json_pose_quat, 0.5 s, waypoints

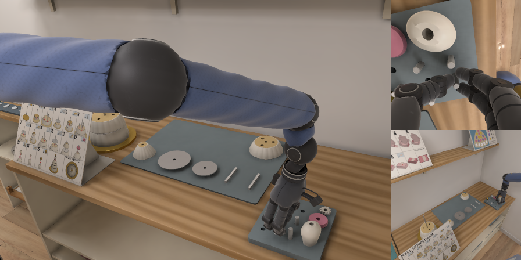R 560 -876 58, -2 16 -99, -97 25 6, 1, tips 0 -13 176, 15 8 176, -15 13 178. Base. Camera -150 -1113 788, 72 49 -49, 52 -85 -10
{"arm": {"position": [0.560, -0.876, 0.058], "rotation": [0.042, -0.608, 0.789, 0.072], "gripper": 0.001, "thumb": [0.000, -0.013, 0.176], "index": [0.015, 0.008, 0.176], "middle": [-0.015, 0.013, 0.178]}, "base": [0.000, 0.000, 0.000]}

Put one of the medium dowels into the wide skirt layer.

{"arm": {"position": [0.560, -0.876, 0.086], "gripper": 0.002, "thumb": [0.000, -0.014, 0.175], "index": [0.015, 0.011, 0.178], "middle": [-0.015, 0.010, 0.177]}}
